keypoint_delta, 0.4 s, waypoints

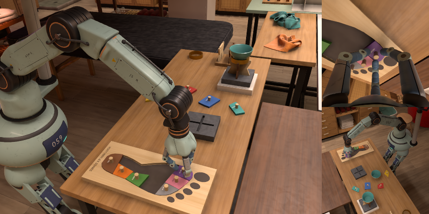R 24 677 612, 5 100 -1, 97 -5 -23, 28, tips 0 -22 146, 19 11 146, -19 11 146. Base. Camera 1570, -4 58 81, 100 7 0

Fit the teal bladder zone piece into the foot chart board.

R500434500496501502505500500t500500500i501501500m499500500
